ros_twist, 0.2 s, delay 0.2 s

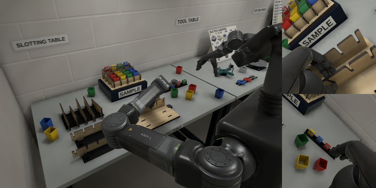R 425 -365 204, 0 0 -100, 100 0 0, 96, tips 15 -12 123, 21 106 124, 4 106 125, -13 107 122, -28 104 102. L 549 -37 57, 6 -3 -100, -98 17 -6, 14, tips 15 -32 125, 24 -62 126, 7 -61 125, -10 -41 61, -22 -40 54. Base. Camera -41 518 634, 65 -55 -53, -65 -76 -1

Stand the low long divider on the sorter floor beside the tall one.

right_twist: {linear: {x: 0.000, y: 0.000, z: 0.000}, angular: {x: 0.00, y: 0.00, z: 0.00}}
right_gripper: {position: 0.096}
right_thumb: {thumb_x: 0.000, thumb_y: 0.000, thumb_z: 0.000}
right_index: {index_x: 0.000, index_y: 0.000, index_z: 0.000}
right_middle: {middle_x: 0.000, middle_y: 0.000, middle_z: 0.000}
right_ring: {ring_x: 0.000, ring_y: 0.000, ring_z: 0.000}
right_little: {little_x: 0.000, little_y: 0.000, little_z: 0.000}
left_twist: {linear: {x: 0.007, y: 0.059, z: 0.120}, angular: {x: 0.00, y: 0.00, z: 0.00}}
left_gripper: {position: 0.015}
left_thumb: {thumb_x: 0.000, thumb_y: 0.000, thumb_z: 0.000}
left_index: {index_x: 0.000, index_y: 0.000, index_z: 0.000}
left_middle: {middle_x: 0.000, middle_y: 0.000, middle_z: 0.000}
left_ring: {ring_x: 0.000, ring_y: 0.000, ring_z: 0.009}
left_little: {little_x: -0.002, little_y: 0.004, little_z: 0.005}
cmd_vel: {linear: {x: 0.000, y: 0.000}, angular: {z: 0.00}}
